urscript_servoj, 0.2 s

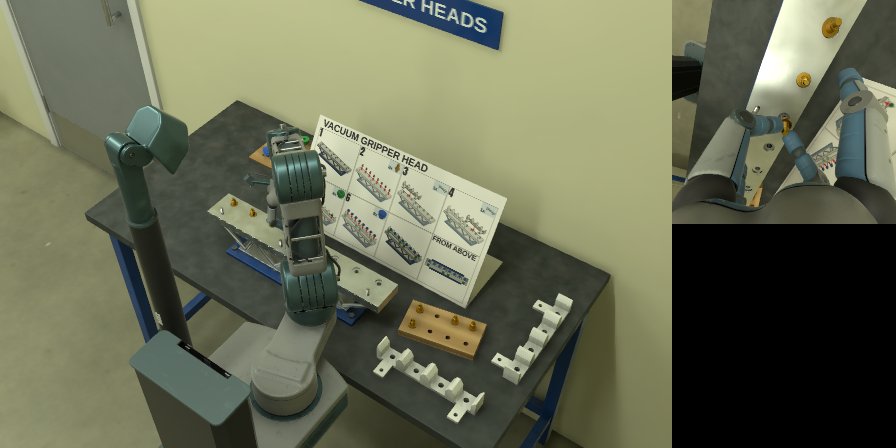R joints -18 -31 3 121 0 56 68, 423 279 152, 0 0 -100, 94 -35 0, 6, tips 0 -14 155, 97 0 156, 0 11 154, -97 0 156. Torso joints 590. Base. Camera -600 -693 1579, 54 44 -71, 61 -80 -3
servoj([-0.3098, -0.5339, 0.0454, 2.1088, 0.0070, 0.9861, 1.1902])
rq_move(246)
set_thumb([0.000, -0.014, 0.155])
set_index([0.097, 0.000, 0.156])
set_middle([0.000, 0.011, 0.154])
set_ring([-0.097, 0.000, 0.156])
set_torso([0.590])
set_base([0.000, 0.000, 0.0000])

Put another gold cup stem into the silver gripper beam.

servoj([-0.3067, -0.5354, 0.0468, 2.1231, 0.0068, 0.9702, 1.1888])
rq_move(255)
set_thumb([0.000, -0.008, 0.152])
set_middle([0.000, 0.000, 0.148])
set_ring([-0.097, 0.000, 0.155])
set_base([0.000, 0.000, 0.0001])
